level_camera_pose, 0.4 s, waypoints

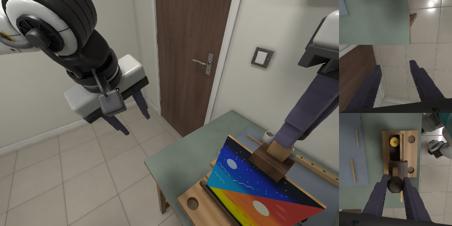R 204 175 154, -1 100 0, -90 -1 -43, 29. L -91 256 269, 10 93 36, -76 30 -58, 57. Base. Head 15 40. Camera 1378, 0 64 77, 100 0 0
R551544288499600500410499457029 L477564317510593536424530442057 B500500500 E500500

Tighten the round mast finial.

R551544288499600500410499457024
